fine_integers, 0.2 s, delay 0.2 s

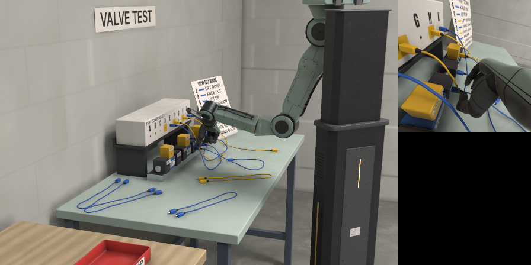R 594 293 75, 31 24 -92, 61 -79 0, 11, tips 23 35 129, 23 78 131, 8 53 89, -13 49 80. Base. Camera -1643 1251 748, 89 -38 -24, -39 -92 -1
59408,29300,7463,-27967,-9622,-5765,1100,2254,3501,12878,2334,7767,13052,829,5256,8925,-1335,4871,7978,0,0,0

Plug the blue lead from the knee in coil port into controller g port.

58671,28843,8139,-27983,-9618,-5741,1118,2244,3524,12872,2330,7744,13053,829,5261,8942,-1335,4871,7990,0,0,0
